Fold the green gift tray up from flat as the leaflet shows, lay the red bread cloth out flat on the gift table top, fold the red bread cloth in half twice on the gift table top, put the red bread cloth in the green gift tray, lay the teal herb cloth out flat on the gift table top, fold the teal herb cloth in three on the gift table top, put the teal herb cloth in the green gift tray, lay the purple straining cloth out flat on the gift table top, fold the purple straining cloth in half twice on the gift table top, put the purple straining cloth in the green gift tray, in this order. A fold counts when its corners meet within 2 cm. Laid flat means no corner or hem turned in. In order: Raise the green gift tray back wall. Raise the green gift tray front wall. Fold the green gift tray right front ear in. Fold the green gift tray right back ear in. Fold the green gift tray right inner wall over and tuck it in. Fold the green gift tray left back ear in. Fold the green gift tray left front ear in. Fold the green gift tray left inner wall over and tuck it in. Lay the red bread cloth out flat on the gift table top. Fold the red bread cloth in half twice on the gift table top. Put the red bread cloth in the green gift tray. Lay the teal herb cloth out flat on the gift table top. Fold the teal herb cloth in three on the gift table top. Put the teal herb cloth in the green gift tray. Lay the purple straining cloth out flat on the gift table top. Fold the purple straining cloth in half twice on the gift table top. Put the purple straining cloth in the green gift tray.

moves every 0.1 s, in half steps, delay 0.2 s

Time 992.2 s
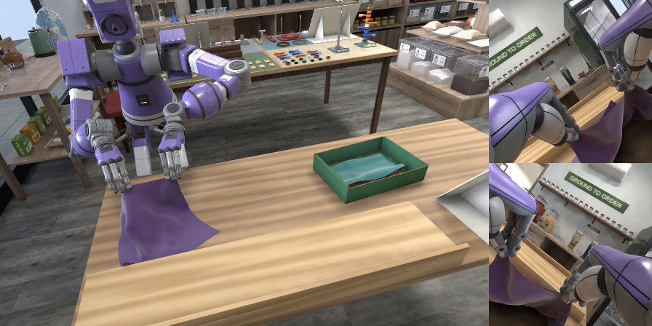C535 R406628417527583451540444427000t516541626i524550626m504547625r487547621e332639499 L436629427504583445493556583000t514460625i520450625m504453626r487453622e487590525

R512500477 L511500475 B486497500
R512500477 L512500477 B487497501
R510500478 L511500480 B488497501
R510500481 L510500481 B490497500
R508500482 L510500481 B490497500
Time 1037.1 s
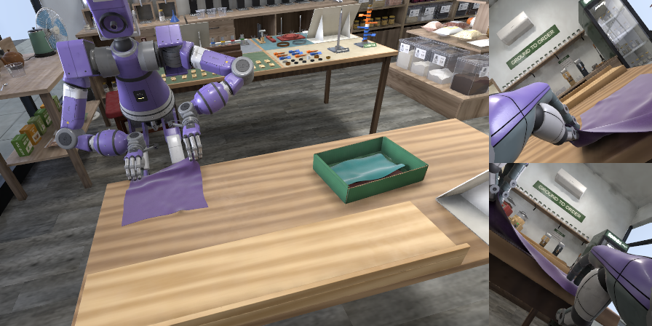C535 R387667478517564425514423437048t515515624i521579625m504579625r487579622e299648535 L441650483513580441482561578000t514459625i522449626m503450625r487453622e492599565

Ri500498500
hold
Ri499498500
Rm499498500
hold
Rm500497500
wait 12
Ri501498500
hold
hold
hold
Rm499497499
Ri500499500
hold
Ri499499501
hold
Rm500498500
Ri500498499
Ri500498499m501498500
hold
hold
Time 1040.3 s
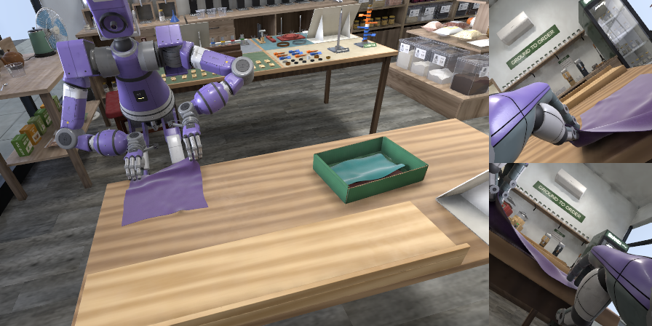C535 R387667478517564425514423437048t515515624i521579626m503578625r487579622e299648535 L441650483513580441482561578000t514459625i522449626m503450625r487453622e492599565

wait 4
R500498496500500500500t500499500i500500499m500499500r500501500
R500492488497500499500
R502490487495500499500i501501500m500500501
R501490490493500500500m500502500
R502492492493500500500i500501501
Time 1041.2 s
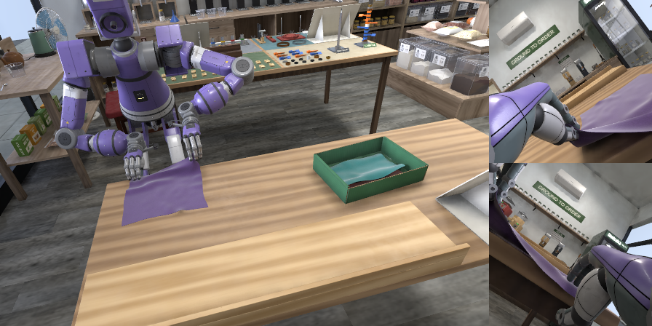C535 R387667478517564425514423438047t515515624i521578625m504577625r487579622e299648534 L441650483513580441482561578000t514459625i522449626m503450625r487453622e492599565

R502494492495500499500t500503500i500497500m500498499r500498500
R500494496496500498500t501505500i499498500
R498494501t500502500i500498500m500498500
R499494503m500501500r500496500
R500492504t500505500i500496500m500499500r500494500
